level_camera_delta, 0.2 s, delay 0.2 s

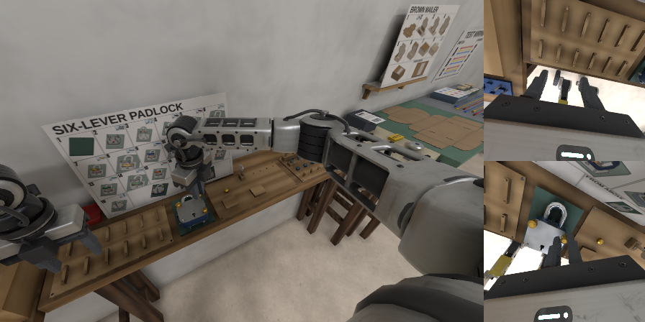R -130 423 358, 0 100 0, 40 0 92, 13. L -345 397 164, 0 100 0, 88 0 48, 61. Base. Camera 489, 0 64 77, 100 0 0

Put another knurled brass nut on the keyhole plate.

R500506500500550500487 L500500500 B500500500
